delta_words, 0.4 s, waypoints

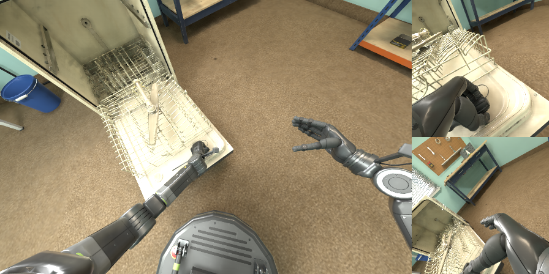R 248 426 191, -93 24 28, 32 15 94, 96, tips 15 -12 123, 21 106 124, 4 106 125, -13 107 122, -28 104 102. L -88 784 274, 25 95 17, 44 4 -90, 8, tips 15 -20 124, 20 -42 115, 4 -44 116, -11 -44 113, -30 -51 106. Camera 801, -10 91 41, 99 11 0

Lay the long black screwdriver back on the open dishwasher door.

R right 0t500500500i500500500m500500500r500500500l500500500 L right 0 close 8t499496502i500507496m500500500r500500500l500500500
